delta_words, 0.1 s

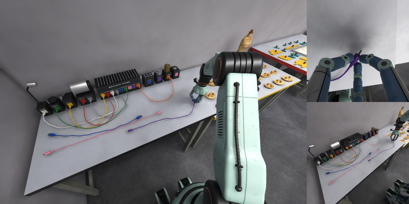R 312 642 591, 0 100 0, 94 0 -33, 12, tips 0 -18 148, 10 6 147, -10 6 148. Base. Camera 681, 0 75 67, 100 0 0

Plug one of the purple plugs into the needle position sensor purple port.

R left 11 up 1 away 3 ccw 6 tipleft 1 close 12t500506498i500497500m500497499
